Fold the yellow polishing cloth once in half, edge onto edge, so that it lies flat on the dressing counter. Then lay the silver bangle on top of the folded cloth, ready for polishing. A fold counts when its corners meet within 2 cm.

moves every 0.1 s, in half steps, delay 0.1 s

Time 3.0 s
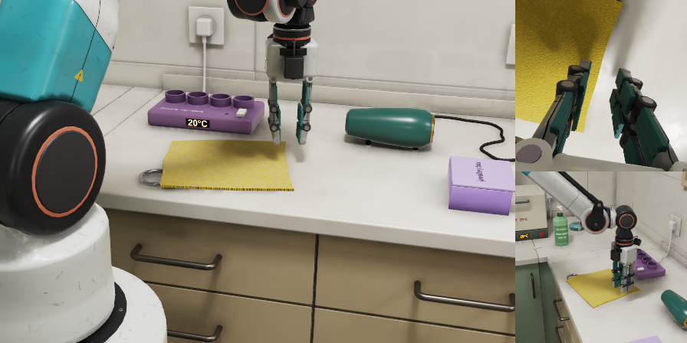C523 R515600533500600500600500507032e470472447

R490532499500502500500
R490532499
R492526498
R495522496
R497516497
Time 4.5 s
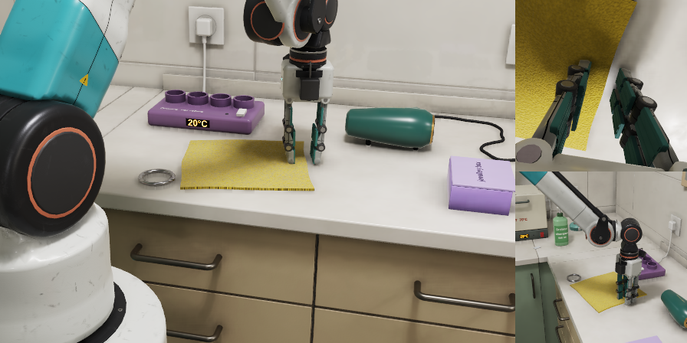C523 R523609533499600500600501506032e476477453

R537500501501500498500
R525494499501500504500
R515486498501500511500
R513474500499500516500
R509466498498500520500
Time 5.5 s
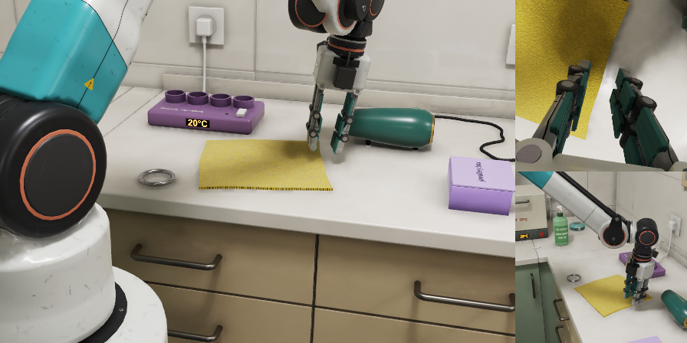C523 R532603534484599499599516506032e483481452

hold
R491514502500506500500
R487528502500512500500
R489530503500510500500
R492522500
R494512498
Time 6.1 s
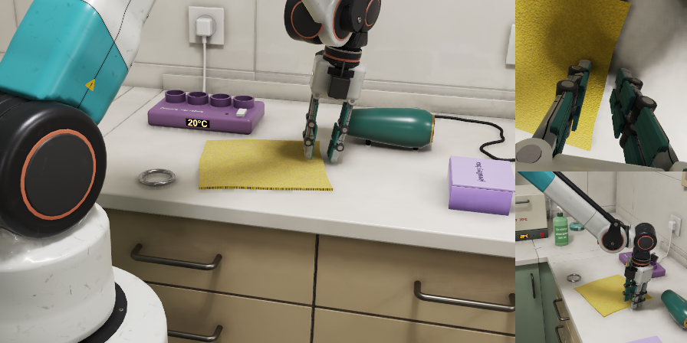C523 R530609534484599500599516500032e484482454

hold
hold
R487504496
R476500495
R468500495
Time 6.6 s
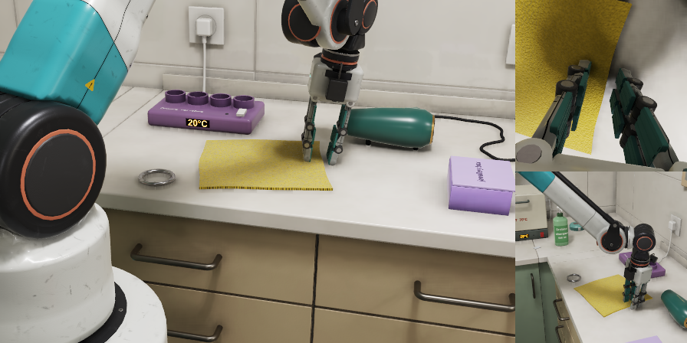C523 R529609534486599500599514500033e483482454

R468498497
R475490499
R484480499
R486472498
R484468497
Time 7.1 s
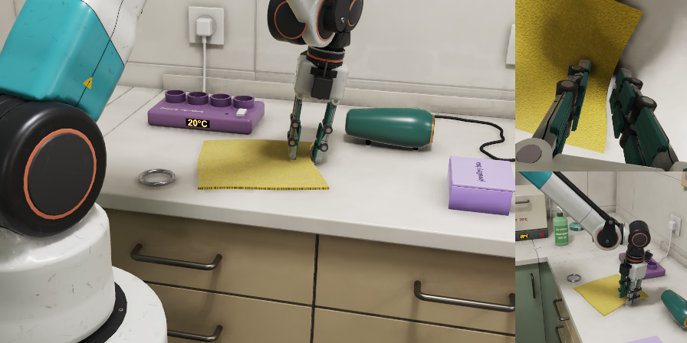C523 R523607534485599500599515500032e479479452

R482466499501502498500
R482470499
R488480499501500498500
hold
R498498499
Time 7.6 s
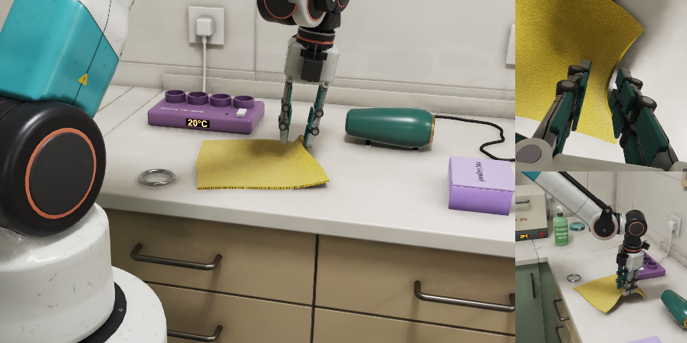C523 R519600534486599500599514499032e476475449

hold
hold
hold
R490486499499500496490
R480478498500500492500
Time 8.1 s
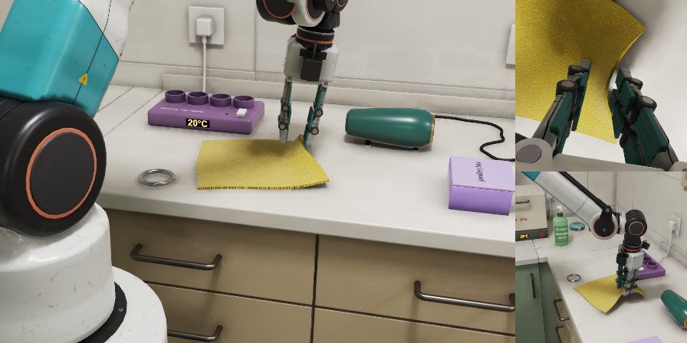C523 R519600534486599500599514499032e475475449

R478484498501500490500
R484496499500500492500
R487506500498500491500
R490512499498500491500
R492514498500500492500
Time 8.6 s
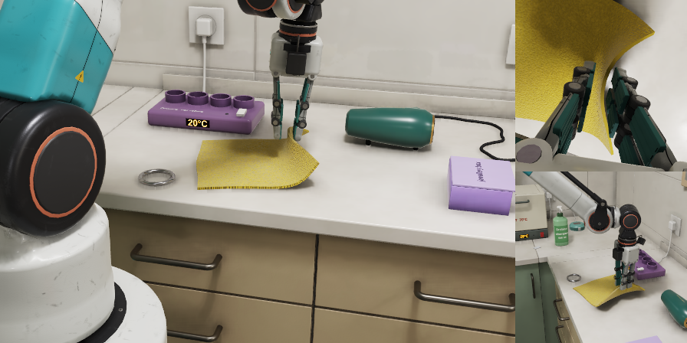C523 R514599534495600500600505499022e471473448

R495514496500500492500
hold
R498500499501500498500
hold
R501498498500500500478
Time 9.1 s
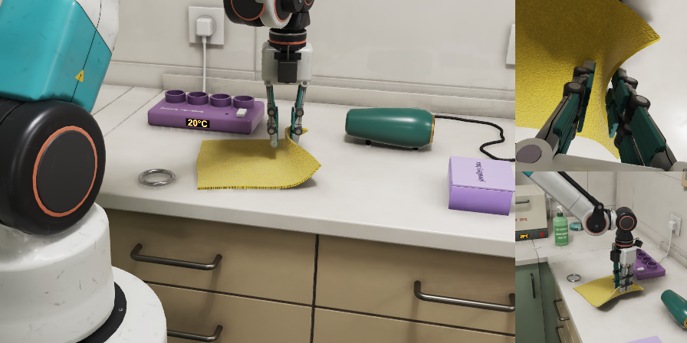C523 R513602534500600500600500499022e470473448

hold
R499496498
R499496498
hold
hold
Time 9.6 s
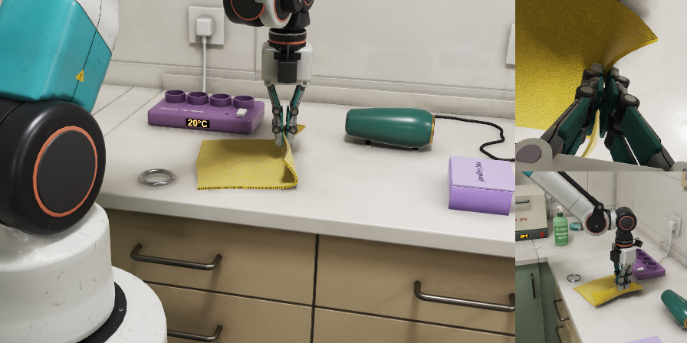C523 R513602534500600500600500499004e470473448

hold
hold
R488478499500496492500
R476458497501492484500
R459446496502492473500
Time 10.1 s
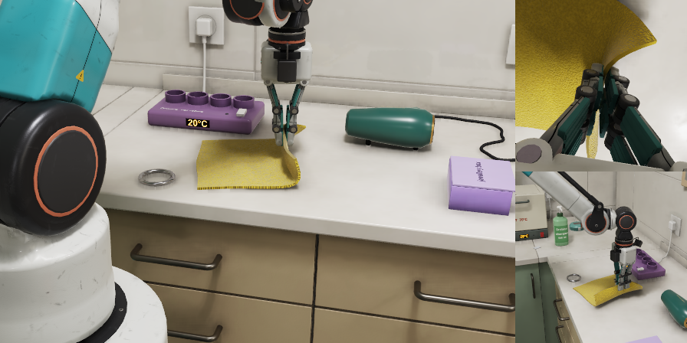C523 R513600534502600500600498500004e468472447

R447450497502492465500
R431464494501492463500
R423482494503492463500
R423506494504492464500
R427524493503492463500
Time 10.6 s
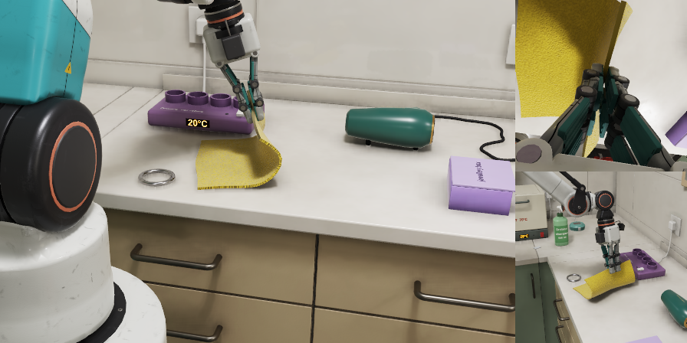C523 R497590533532595503594468507004e454464438

R437540496502496465500
R447550497503500470500
R461550497504500474500
R472542496502500480513
R485524494501500488500
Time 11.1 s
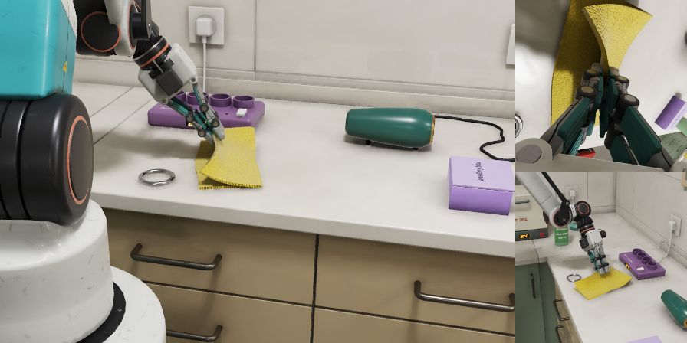C523 R480601532560580507579440509004e443470450

hold
hold
hold
hold
hold
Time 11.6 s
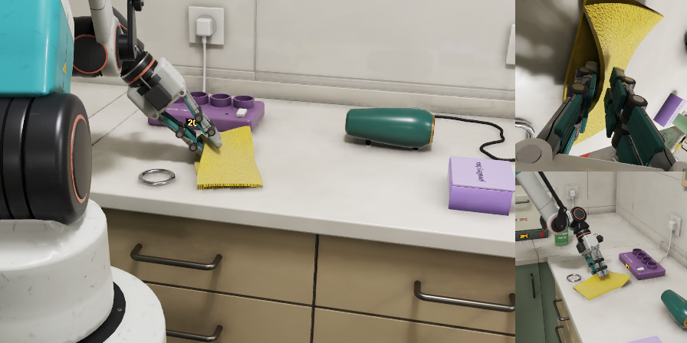C523 R478605532564576508576435509017e441472454

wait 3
R502498499
R504498499
hold
hold
R501498498
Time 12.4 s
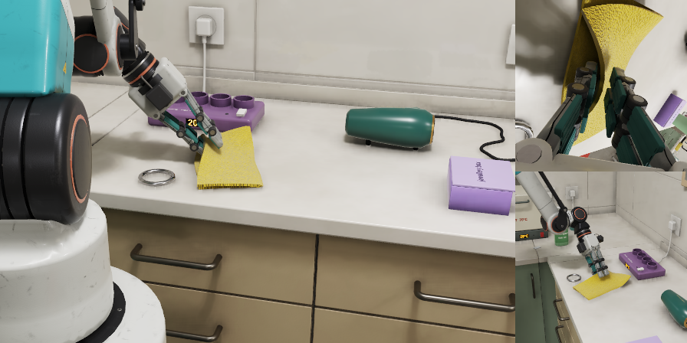C523 R479605532564576508576436509017e441472454

R499496498499500502500
R487490496498500506500
R474480496499500512500
R462472495498500520500
R458466494496498528500
R466470488495488525500
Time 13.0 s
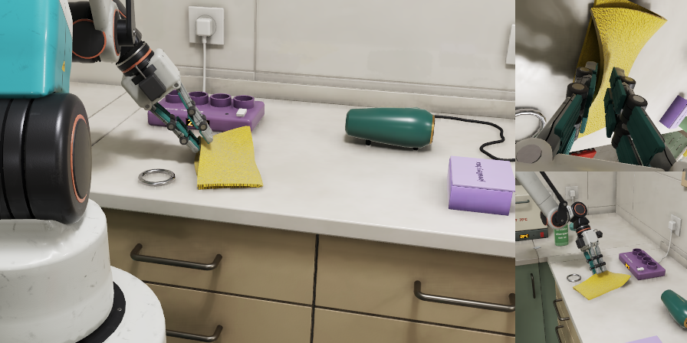C523 R473601532557582506582443509017e441469449

R478476483492478521540
R484482476490472518540
R486486471490472518540
R485490466490472518540
R483492466490470518534
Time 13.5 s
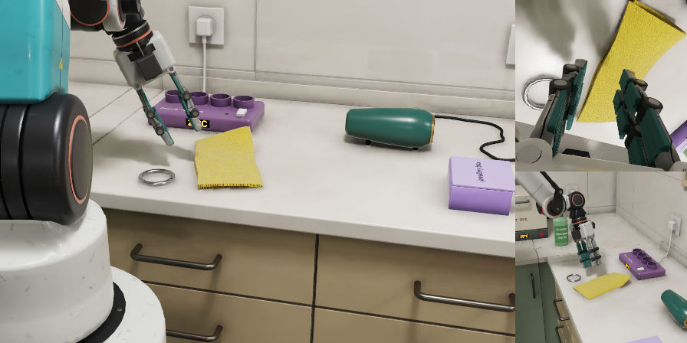C523 R466596527538592508587462530054e443463436

R485496466490472518500
R486498464490472518500
R487502465490472518500
R487504465490472518500
R488508469490472518500
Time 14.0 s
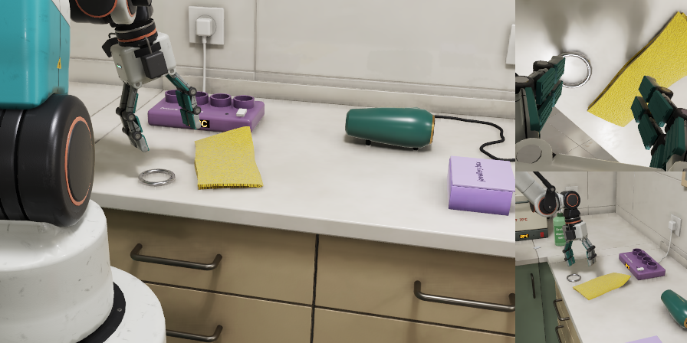C523 R462595517519598507580480556088e445459427

R490510472490472518500
R492510479490472518500
R496508486491474516500
R498504493495484511500
hold
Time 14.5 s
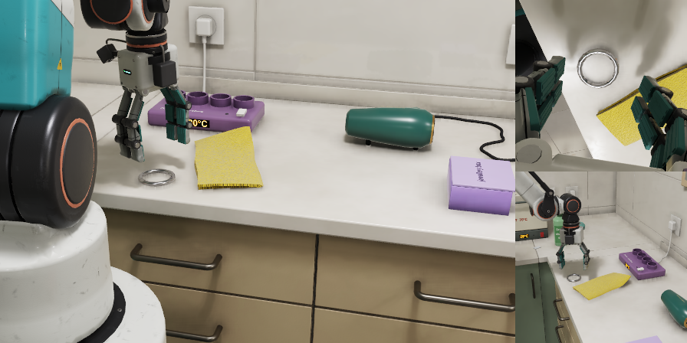C523 R459599511502600501564498577088e447460427

hold
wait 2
R501498498
R499498496
hold
hold
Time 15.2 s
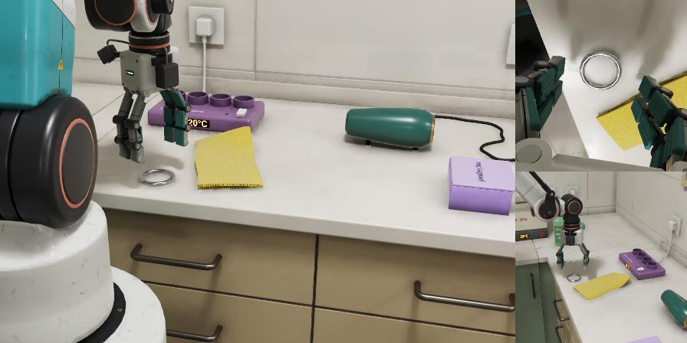C523 R458599511500600500562500578088e448460427

hold
R515490519500514500460
R532480541500530500460
R545476559500534500460
R553476568500534500460
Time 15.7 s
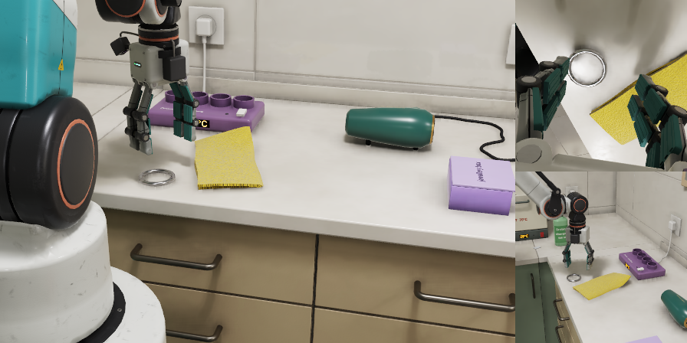C523 R464596519500600500575500566056e449461431

R558480573500534500460
R561486576500534500500
R563494577502534499500
R562500573502534499500
R557506563501534498500
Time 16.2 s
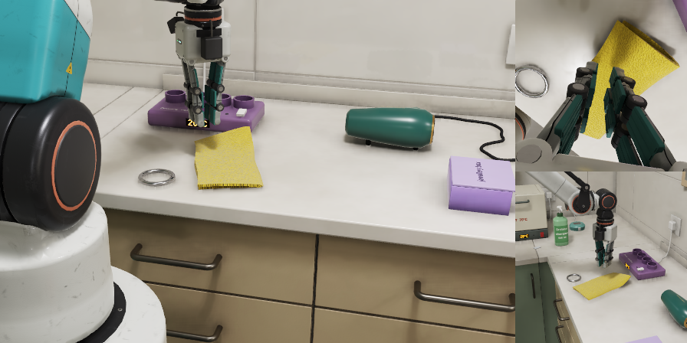C523 R479593539500600500591500542016e455466442

R552512551501534498500
R542520535502534499500
R533524522502532499500
R526526510502518501500
R520526504500506500500
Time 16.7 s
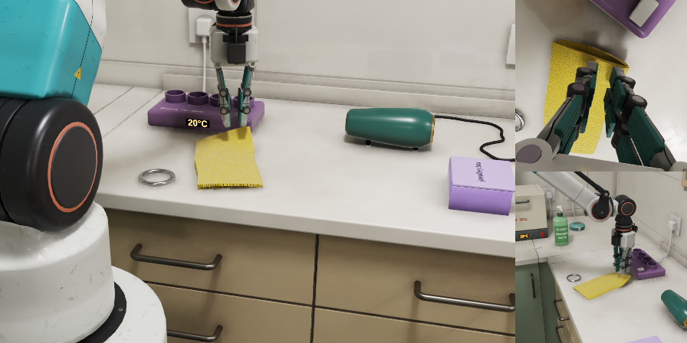C523 R491599550500600500599500512016e461474454

R517522499
R515518498
R515516498
R513516500
R509516498
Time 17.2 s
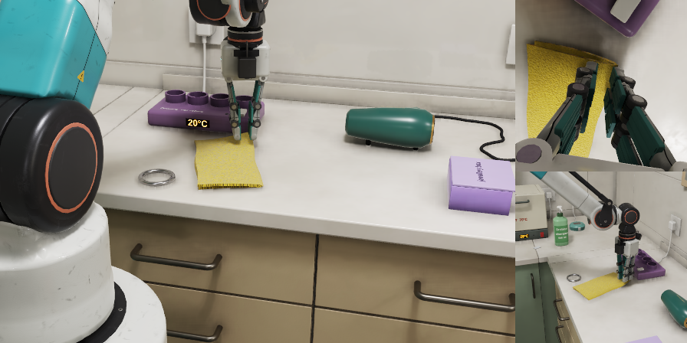C523 R495605550500600500599500511016e464477458

R505514497
hold
R501496498
R501482498
R498468499
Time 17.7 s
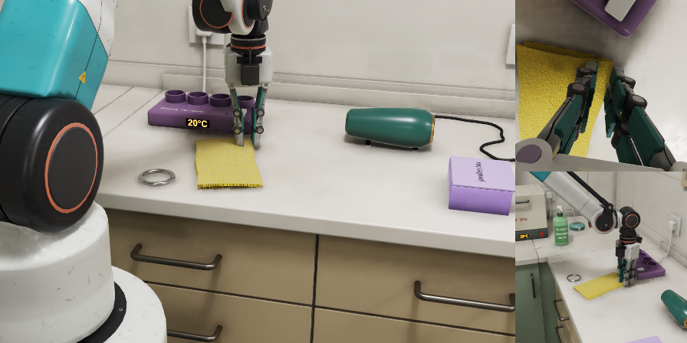C523 R496607550500600500599500511016e465479459

R494448498
R492436498
R495454496
hold
R500498500
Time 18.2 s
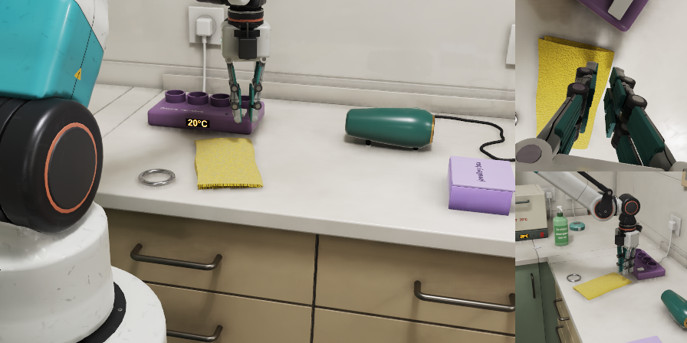C523 R495596550500600500599500511017e463474454

hold
R497496495502498501540
R486494483502486501540
R475492472500472500540
R462490460500466500540
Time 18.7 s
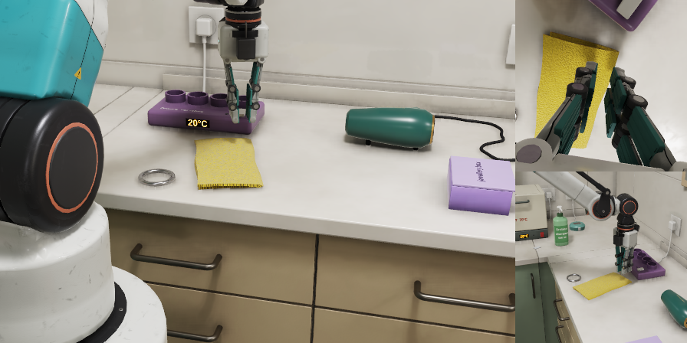C523 R493596548500600500598500519024e462473452

R455490449500466500540
R450492443500466500532
R449494445500466500500
R451496448500466500500
R451500446498466499500
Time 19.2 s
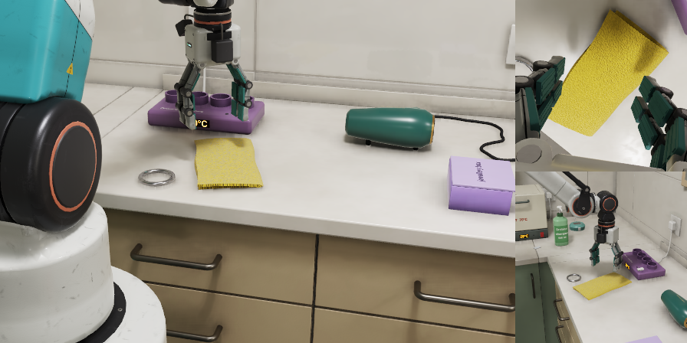C523 R479594533500600501585499552088e455465440

R451502446498466501500
R453504447499466502500
R453506447499466502500
R453508448500468500500
R455510453500468500500
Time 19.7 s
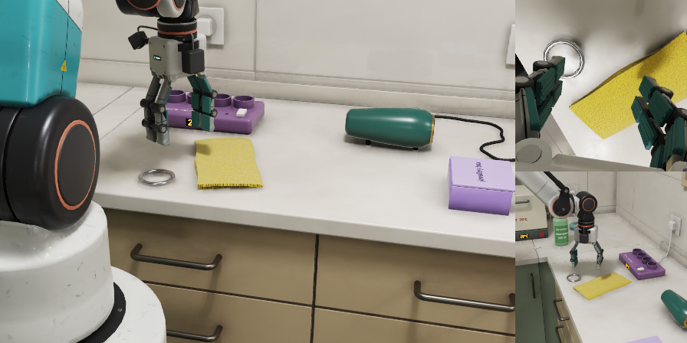C523 R467596520500600500566500575088e451462433

R461510457499466502500
R469508464499466502500
R479506473500470500500
R489502486500482500500
R497500495
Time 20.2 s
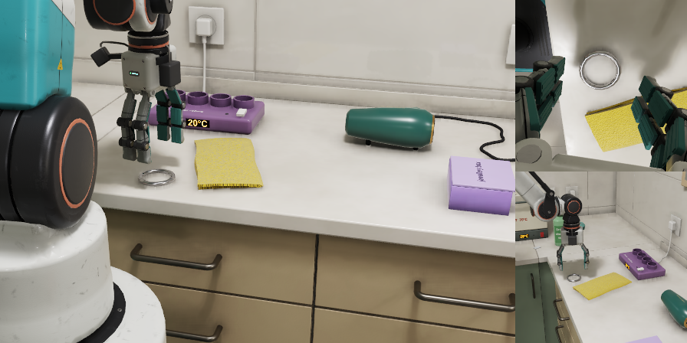C523 R458599511501600501541499591088e447460427

hold
hold
R501518496
R503538497
R502542499
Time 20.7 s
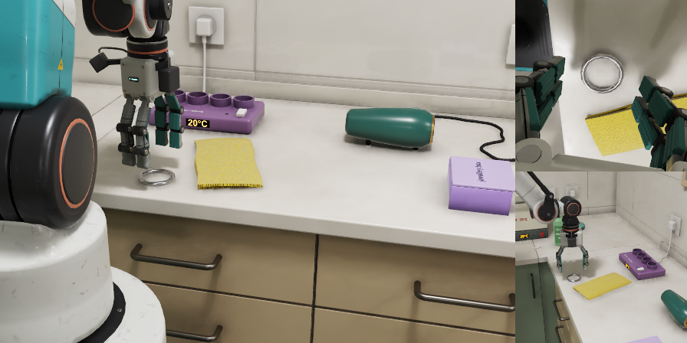C523 R458602511500600500540499592088e448460429

R501534498
R501526496
R501518496
R501508498
hold
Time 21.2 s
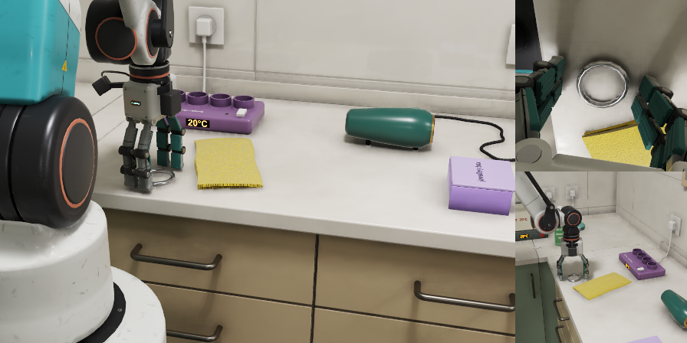C523 R458611511500600500540499592088e449464438

hold
R501498498500498500460
R501498498500498500460
R502496499500500500460
R502496499500500500460
R502498499500500500460
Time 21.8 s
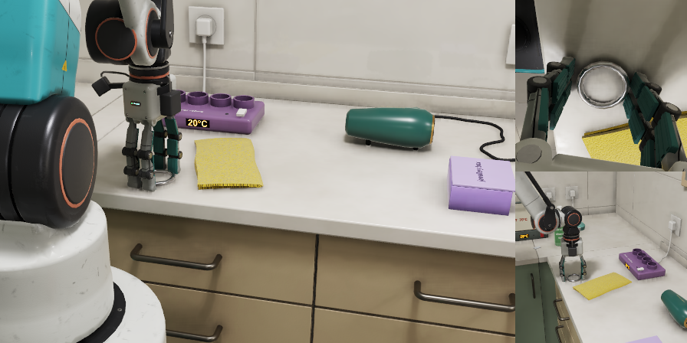C523 R458610511500600500540500592061e449464438

R501502498500500500490
R501500498500502500490
R501500498500500500490
R501500498500500500500
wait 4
R501486498
R504470501
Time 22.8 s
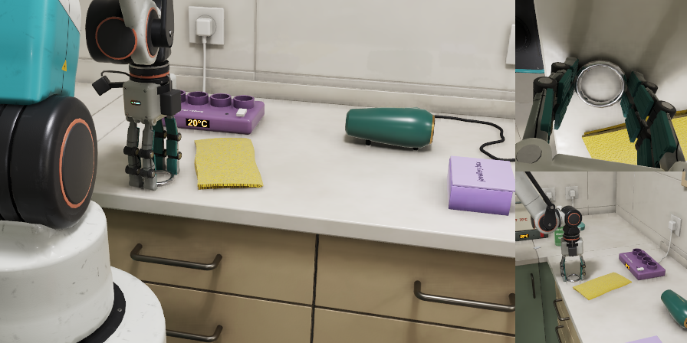C523 R458610511500600500540500592061e449463437

R520454510
R541446525
R565456540
R583474552
R585494557
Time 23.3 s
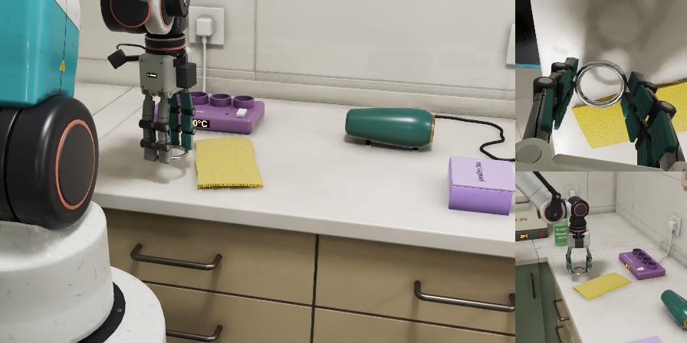C523 R466600516500600500540500592061e450462432

R579510550
R560524537
R541532525
R519532512
R506524502
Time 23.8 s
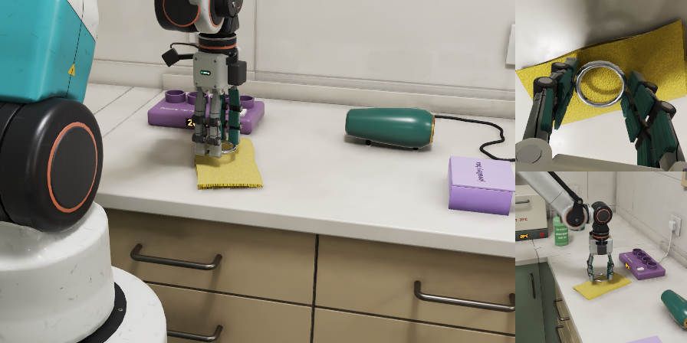C523 R485604528500600500540500592061e458468444

R501512498
hold
hold
hold
R501498498500500500519
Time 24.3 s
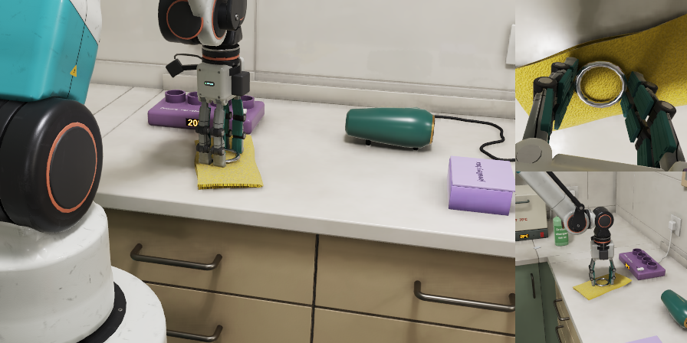C523 R485607529500600500540500592061e459469447

hold
hold
hold
hold
hold
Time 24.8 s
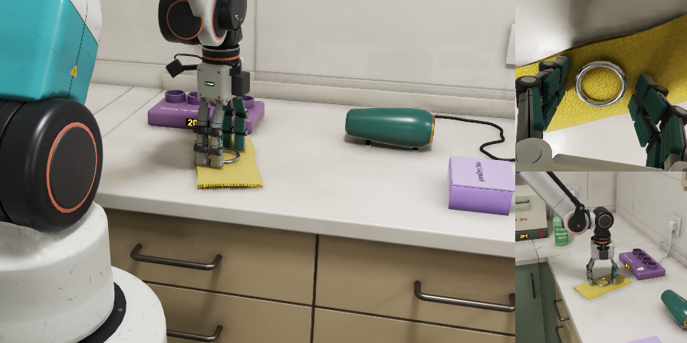C523 R485608529500600500540500592080e459469447

R501486498
R501466498
R504440495500500500540
R511414493
R520400489
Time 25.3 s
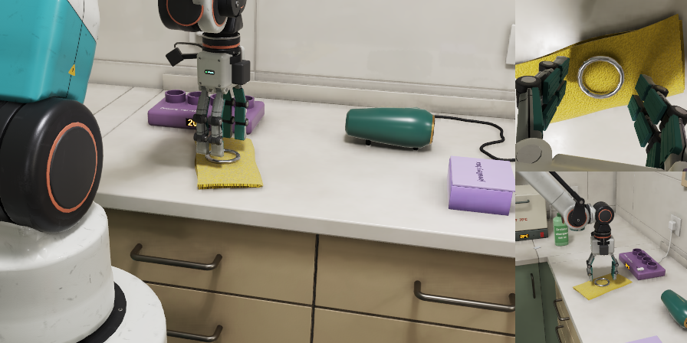C523 R486601529500600500540500592080e458467442

R532398484
R537408482
R539422482
R531444486
R515472492
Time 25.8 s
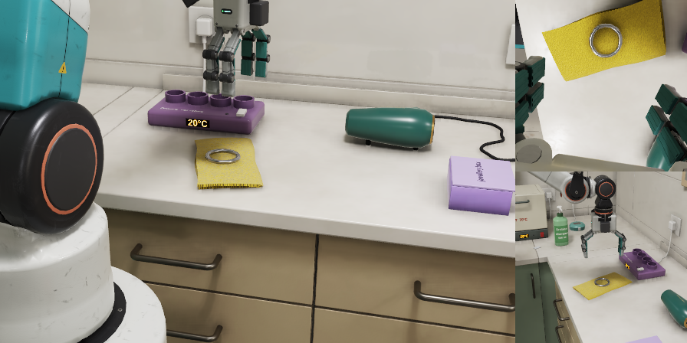C523 R494576525500600500540500592120e455460427

hold
hold
hold
R501498498
hold
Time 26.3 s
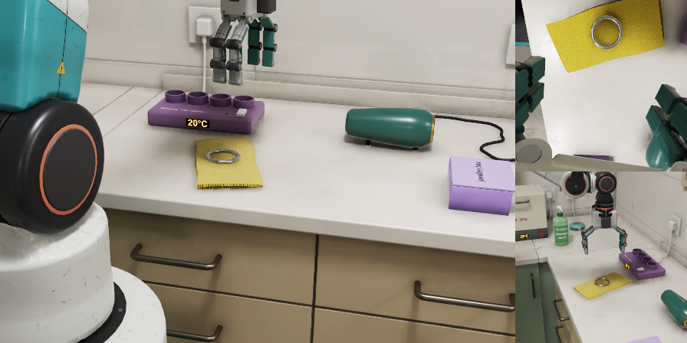C523 R496572525500600500540500592120e455460425

hold
hold
hold
hold
hold
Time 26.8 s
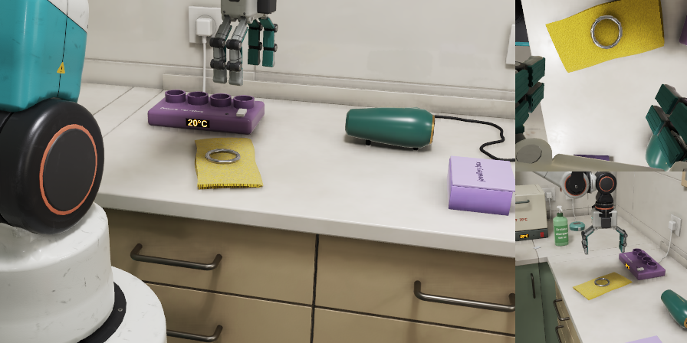C523 R496573525500600500540500592120e455460425

done
